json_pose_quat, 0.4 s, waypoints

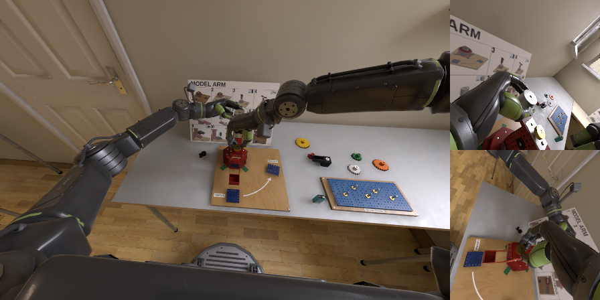R 437 -8 1015, -2 3 -100, 43 90 1, 12, tips 8 34 124, 23 62 126, 6 59 125, -10 42 59, -22 41 53. L 593 -7 1020, -33 -91 -24, -94 35 0, 32, tips 15 -22 125, 24 -69 125, 6 -69 125, -10 -43 56, -22 -42 51. Base. Head 5 50. Camera 101 6 1395, 63 5 -77, 8 -100 0
{"right": {"position": [0.437, -0.008, 1.015], "rotation": [0.015, -0.220, -0.975, -0.011], "gripper": 0.012, "thumb": [0.008, 0.034, 0.124], "index": [0.023, 0.062, 0.126], "middle": [0.006, 0.059, 0.125], "ring": [-0.010, 0.042, 0.059], "little": [-0.022, 0.041, 0.053]}, "left": {"position": [0.593, -0.007, 1.020], "rotation": [0.504, 0.450, -0.647, 0.353], "gripper": 0.032, "thumb": [0.015, -0.022, 0.125], "index": [0.024, -0.069, 0.125], "middle": [0.006, -0.069, 0.125], "ring": [-0.010, -0.043, 0.056], "little": [-0.022, -0.042, 0.051]}, "base": [0.000, 0.000, 0.000], "head": [0.083, 0.880]}

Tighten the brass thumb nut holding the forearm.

{"right": {"position": [0.433, -0.008, 1.014], "rotation": [0.017, -0.446, -0.895, -0.005], "gripper": 0.004, "thumb": [0.014, 0.034, 0.124], "index": [0.023, 0.060, 0.125], "middle": [0.006, 0.058, 0.125], "ring": [-0.010, 0.040, 0.063], "little": [-0.021, 0.040, 0.057]}, "left": {"position": [0.594, -0.006, 1.020], "rotation": [0.504, 0.452, -0.646, 0.354], "gripper": 0.017, "thumb": [0.016, -0.043, 0.119], "index": [0.023, -0.061, 0.123], "middle": [0.005, -0.061, 0.123], "little": [-0.021, -0.041, 0.052]}, "head": [0.081, 0.880]}
